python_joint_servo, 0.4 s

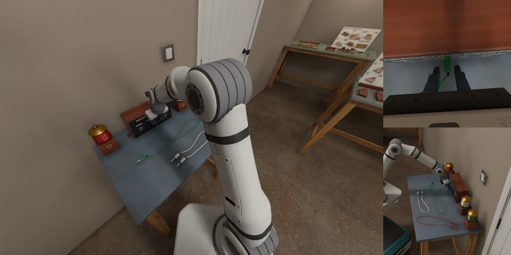R joints -38 25 98 9 33 -19, 538 401 70, 26 32 -91, 77 -64 0, 29. Torso joints 380. Base. Camera 5 156 564, 71 5 -70, 7 -100 0
arm.servo_j([-0.667, 0.441, 1.714, 0.162, 0.579, -0.329])
arm.gripper.move(0.029)
torso.move(0.380)
base.move(0.000, 0.000, 0.000)

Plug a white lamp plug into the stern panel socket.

arm.servo_j([-0.607, 0.314, 1.820, 0.362, 0.689, -0.843])
